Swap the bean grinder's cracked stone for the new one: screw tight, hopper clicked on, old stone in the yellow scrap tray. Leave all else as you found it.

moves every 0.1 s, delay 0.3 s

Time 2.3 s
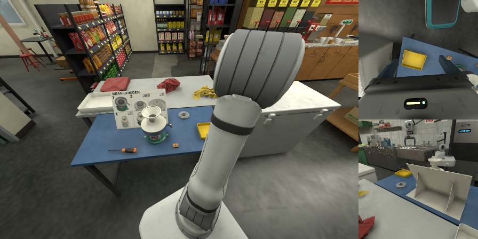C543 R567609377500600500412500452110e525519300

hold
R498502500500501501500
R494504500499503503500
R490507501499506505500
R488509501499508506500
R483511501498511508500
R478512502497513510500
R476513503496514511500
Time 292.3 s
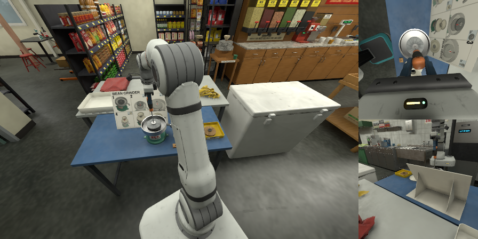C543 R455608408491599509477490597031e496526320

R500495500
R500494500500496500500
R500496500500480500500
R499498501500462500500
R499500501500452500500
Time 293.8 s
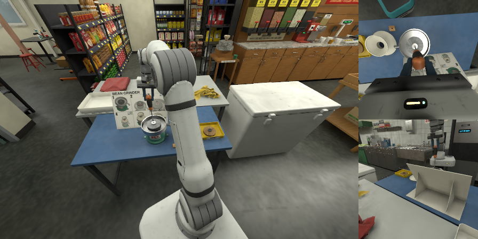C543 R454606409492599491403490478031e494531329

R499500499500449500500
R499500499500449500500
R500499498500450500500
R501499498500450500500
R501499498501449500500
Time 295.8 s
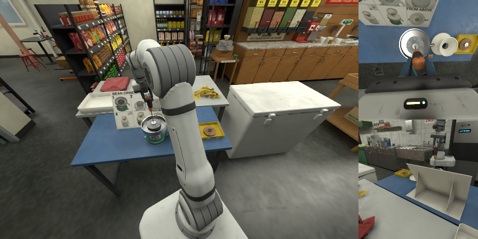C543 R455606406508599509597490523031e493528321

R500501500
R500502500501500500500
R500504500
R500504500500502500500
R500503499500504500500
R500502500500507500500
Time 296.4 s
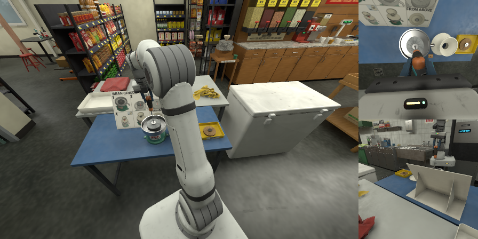C543 R454607406508599510597490523031e492528321

R500503499500515500500
R500503500500523500500
R499503500500530500500
R499503500499534500500
R499503500499537500500
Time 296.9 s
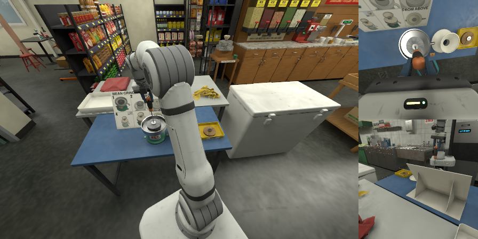C543 R454608406510599509599490507031e492528322

R499503501500537500500
R499503501500537500500
R500503501500537500500
R500503501500537501500
R500503501500537501500
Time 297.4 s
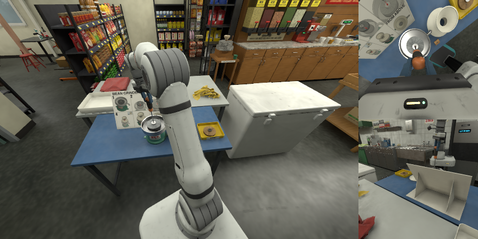C543 R453608406513599501585490449031e490530325

R499504501499537500500
R499504501499537500500
R500504500499537500500
R500504500500537500500
R500504500499537500500
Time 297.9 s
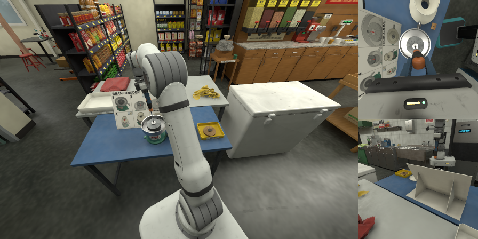C543 R453608407510599493537490407031e489533329

R500504501499538500500
R500503501499538501500
R500503500499537501500
R500503500499537501500
R500503500499537501500
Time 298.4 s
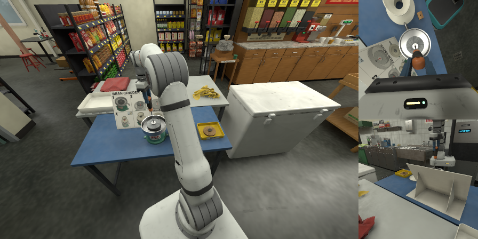C543 R453608408503599489466491406031e490534331

R500503500499537501500
R500503500499537501500
R500503500499537501500
R500503501500537501500
R500503500500537501500
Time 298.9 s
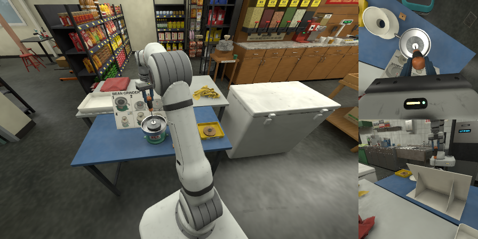C543 R453608409496599490420491441031e492533331

R501503500500537501500
R501503500500537501500
R501503500500537501500
R500503500500537500500
R500504500500537500500
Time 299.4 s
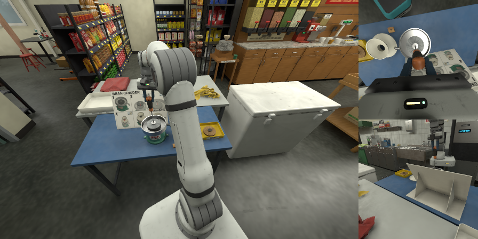C543 R454608409490599495400490502031e494530328

R500504500500537500500
R501504500500537501500
R501505500500537500500
R500505500500537500500
R500504500500537500500
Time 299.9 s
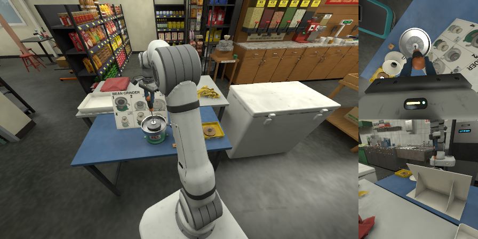C543 R455608409489599503426490567031e496528323

R500504500500535500500
R500504500500523500500
hold
hold
hold
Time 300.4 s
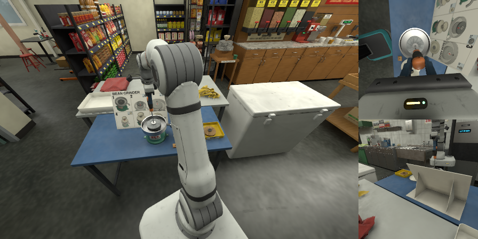C543 R455608408492599508473490596031e496527321

R500503500500498500500
R500501500500496500500
R500499500
R500497500
R500495500
R500495500500497500500
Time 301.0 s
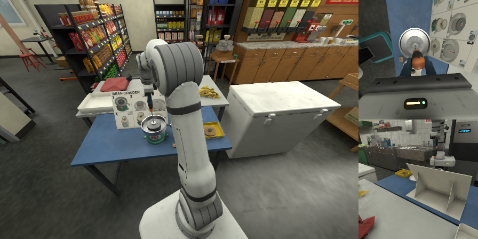C543 R456608408492599508474490596031e496526320

R499497501500480500500
R499499501500461500500
R499500501500451500500
R500499501499450500500
R499499501500450500500
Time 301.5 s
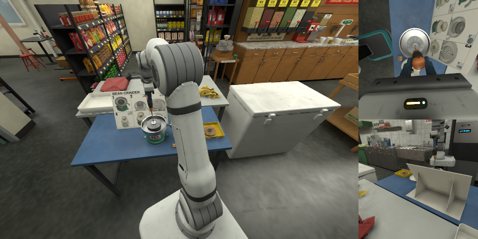C543 R455606408491599507463490592031e496527321

R498500501500450500500
R498500500500449500500
R499499500500449500500
R499500499500450500500
R499500499500450500500
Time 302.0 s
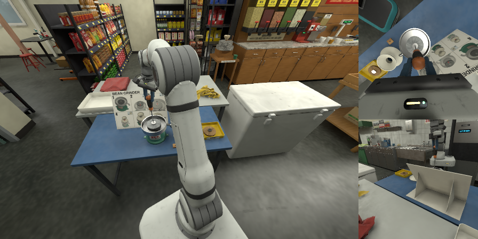C543 R454606409489599498405490530031e495529325

R499499499500449500500
R499499499500449500500
R499499499500450500500
R499500498500450500500
R500500498500449500500
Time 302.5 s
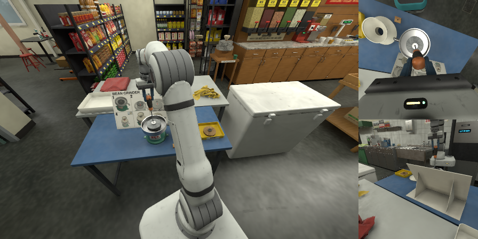C543 R453606408495599490417490444031e493532330

R500500498500449500500
R500499498500449500500
R500499498500450500500
R501499499501450500500
R501499499501450500500
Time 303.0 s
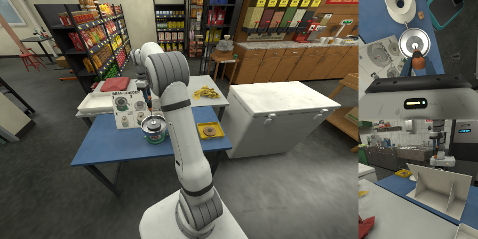C543 R453606407505599490493490401031e490533330

R501499498500449500500
R501499498500449500500
R502500499500449500500
R502500500500450500500
R502500500500450500500
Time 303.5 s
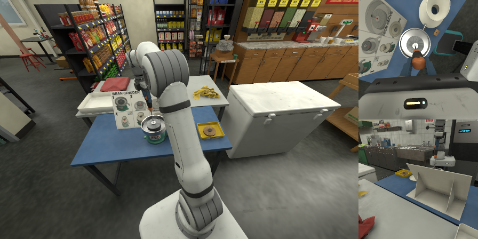C543 R453606406511599498573490432031e490531327

R502500500500454500500
R501499500500470500500
hold
hold
hold
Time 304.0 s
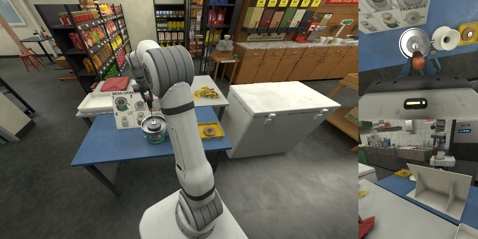C543 R454606406509599507599490513031e492528322

hold
R500501500
R500502500
R500503500
R500503500500502500500
R500503500500504500500
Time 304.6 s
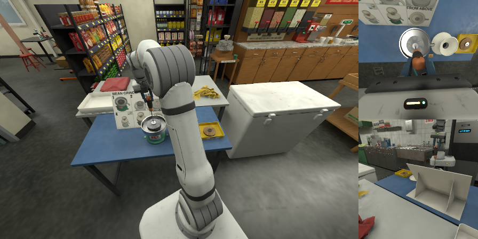C543 R454607406508599508597490523031e492528322

R500503500500508500500
R500503499500515500500
R499504500500523500500
R499504500500530500500
R499503500500534500500
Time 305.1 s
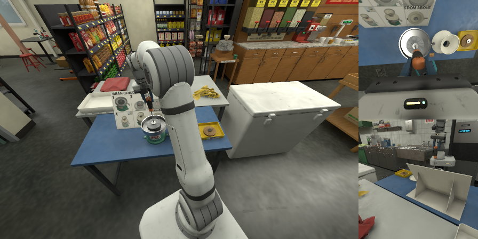C543 R454608406509599508598490515031e492528322

R500503500500536500500
R500503501499537500500
R499503501499538500500
R499503500500537500500
R499503500500537500500
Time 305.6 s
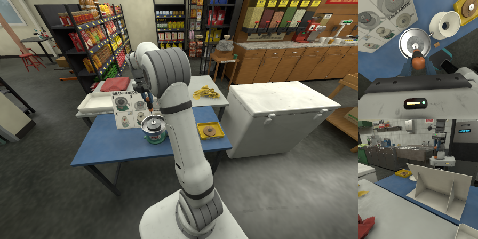C543 R454608406511599502591490461031e490530325

R500503500500537501500
R500503501499537501500
R500503501499537500500
R499504501499537500500
R500504501499538500500
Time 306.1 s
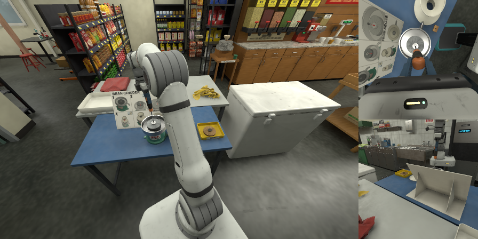C543 R453608407509599495549491413031e489532328

R500504501500538501500
R500504501500537501500
R500504501499537500500
R500504501499537500500
R500504500499537500500
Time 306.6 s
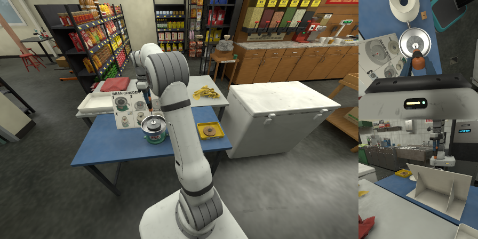C543 R453608408504599490485491402031e490533331

R500504500500537501500
R500504500500537501500
R500504500499537501500
R500504500499537501500
R501504500499537501500
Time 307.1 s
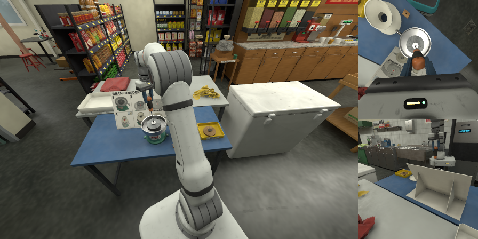C543 R453608409497600491429491431031e492532330

R500504500500538501500
R500504500500538501500
R500504500500537501500
R500504501500537501500
R500504500500537501500
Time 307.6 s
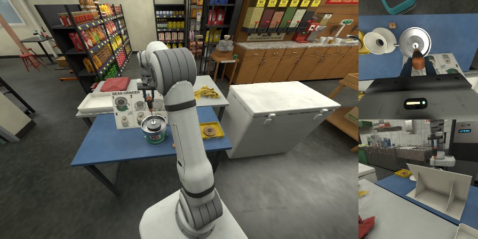C543 R454608409492600495401491489031e494531328

R500504500500537501500
R500504500500537501500
R500504500500537501500
R500504500500537500500
R500504500500537500500
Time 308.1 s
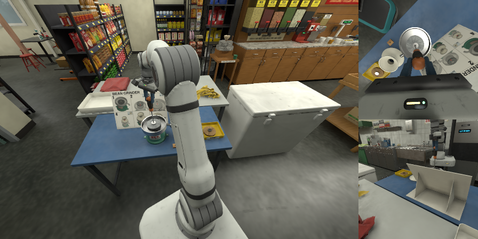C543 R455608409490599502414491551031e495528325

R501504500500537500500
R501504500500535500500
R500504500500523500500
R500504500
hold
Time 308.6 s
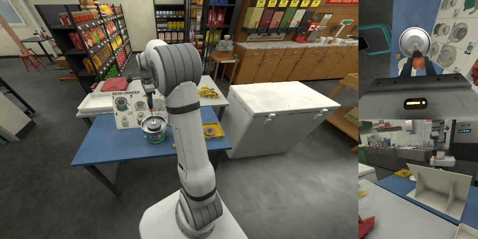C543 R455608408493599507463491592031e496527322

hold
R500503500500498500500
R500501500500497500500
R500499500
R500498500
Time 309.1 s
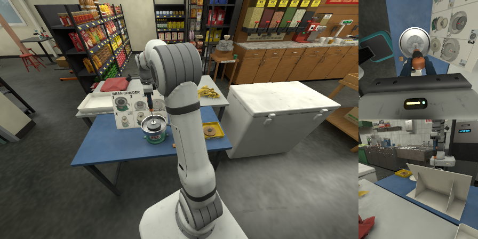C543 R455608408494599508476491597031e496527321

R500495500500499500500
R500494500500496500500
R500496500500480500500
R500499501500462500500
R499500501499452500500
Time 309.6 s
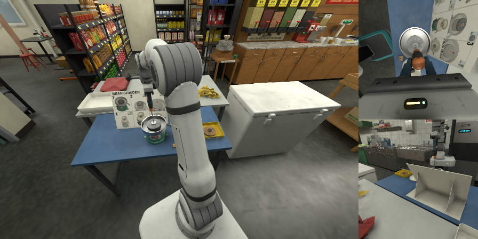C543 R456607408494599508472491596031e496527321

R499499501499450500500
R499499501500449500500
R499500501500449500500
R499500500500449500500
R498500500500450500500
